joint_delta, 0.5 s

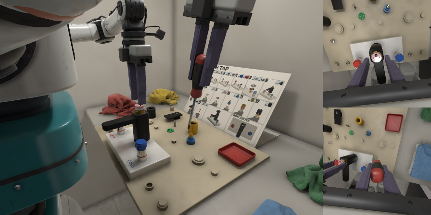R joints 115 42 -91 109 -63 87 -111, 395 -112 302, 0 21 -98, 0 -98 -21, 29. L joints 94 33 -81 124 99 -97 92, 330 97 208, 0 0 -100, 0 -100 0, 46. Torso joints 357. Base. Camera 117 -397 382, 49 79 -36, 85 -53 -2

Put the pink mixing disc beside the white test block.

R500500500500500500500472 L493501495500491504497500 B500500500
